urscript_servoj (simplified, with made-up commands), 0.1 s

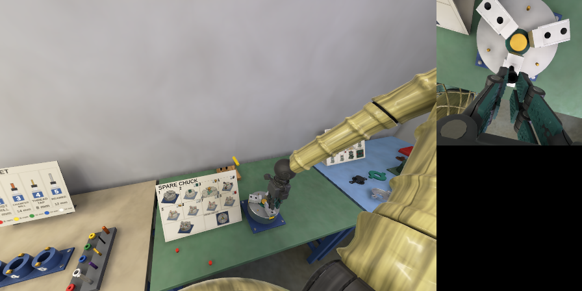R joints 161 49 -21 137 92 34 54, 424 -461 184, 0 0 -100, -16 -99 0, 15. Torso joints 786. Base. Camera 132 -37 832, 76 -33 -57, -40 -92 0
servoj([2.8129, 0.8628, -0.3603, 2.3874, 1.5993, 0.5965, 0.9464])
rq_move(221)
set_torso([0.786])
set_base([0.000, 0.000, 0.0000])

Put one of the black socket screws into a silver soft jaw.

servoj([2.7761, 0.8261, -0.3626, 2.3903, 1.5718, 0.5487, 0.9818])
rq_move(255)
set_base([0.000, 0.000, -0.0004])
